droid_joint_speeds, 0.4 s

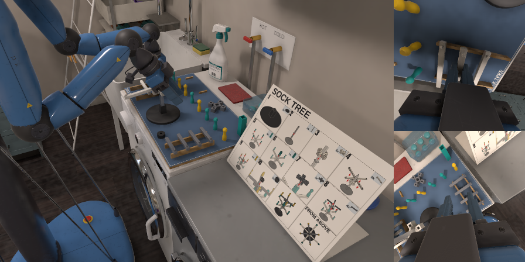R joints -17 -7 126 -19 -89 39, 480 -169 1070, 55 -17 -82, -42 -90 -10, 33. L joints 2 16 76 1 -92 -91, 541 228 913, 2 -1 -100, -100 -2 -2, 11. Torso joints 831. Base. Camera 173 -928 1570, 35 71 -62, 90 -44 0

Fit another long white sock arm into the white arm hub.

[0.00, 0.00, -0.01, 0.00, 0.00, 0.00, 0.64, -0.26, 0.15, 0.24, 0.03, -0.16, 1.28, 1.00, 0.000, 0.000, 0.000, 0.000]
